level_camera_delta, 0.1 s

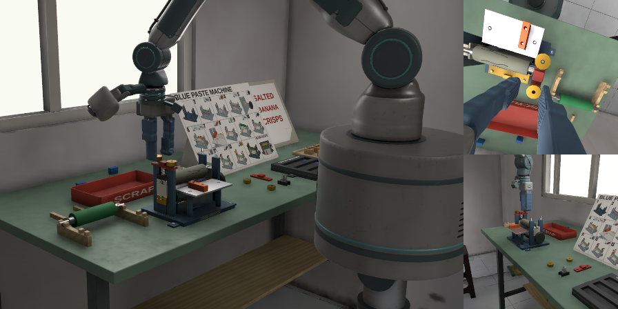R -191 368 1438, 0 100 1, -65 1 -76, 38. Camera 533, 1 24 97, 100 -2 0

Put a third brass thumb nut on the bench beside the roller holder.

R509500492500498500500
